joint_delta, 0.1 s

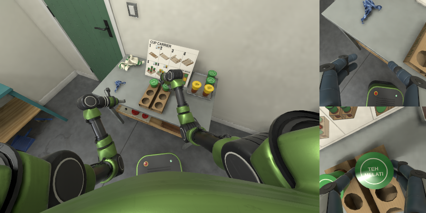R joints -8 22 94 18 -73 141, 671 -119 857, 21 -8 -98, -71 -70 -9, 70, tips 0 -42 145, 12 46 147, -12 45 147. L joints 16 2 126 47 -103 87, 527 252 900, 50 3 -87, 5 -100 0, 69, tips 0 44 144, 12 -43 145, -12 -42 145. Torso joints 547. Base. Head -6 60. Camera 100 -6 1536, 50 -5 -87, -10 -99 0

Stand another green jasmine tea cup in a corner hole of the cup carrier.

R500500500500500500524t500486501i500509500m500510500 L500500500500500500501t500500500i500500500m500500500 B500500500 E499500
